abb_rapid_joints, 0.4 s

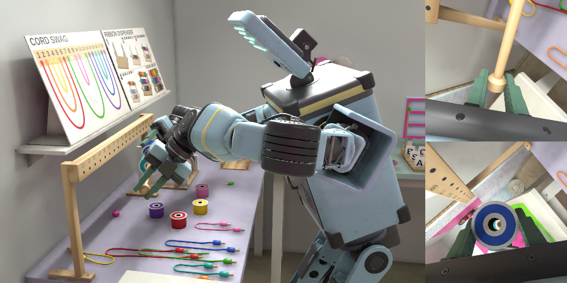R joints 76 35 -49 116 -120 48 124, 539 -20 295, 51 79 -33, -51 -3 -86, 57. L joints 136 54 -110 123 -117 69 -13, 541 241 279, 67 0 -74, -74 -3 -67, 24. Torso joints 457. Base. Camera 432 1195 685, -7 -96 -29, -100 7 -2
T_ROB_R: MoveAbsJ [76.1,35.2,-49.2,115.5,-119.6,47.6,124.3], vmax, fine, tool0;
T_ROB_R: g_MoveTo 56.7;
T_ROB_L: MoveAbsJ [136.3,54.3,-109.6,122.7,-117.2,69.0,-13.1], vmax, fine, tool0;
T_ROB_L: g_MoveTo 24.0;
Set_torso [456.6];
Set_base [0.0,0.0,0.0];

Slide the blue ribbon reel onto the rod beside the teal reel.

T_ROB_R: MoveAbsJ [77.1,30.6,-51.3,114.0,-124.7,48.6,127.8], vmax, fine, tool0;
T_ROB_R: g_MoveTo 47.0;
T_ROB_L: MoveAbsJ [136.3,54.3,-109.6,122.7,-117.2,68.8,-13.0], vmax, fine, tool0;
T_ROB_L: g_MoveTo 0.0;
Set_base [0.0,-0.2,0.0];
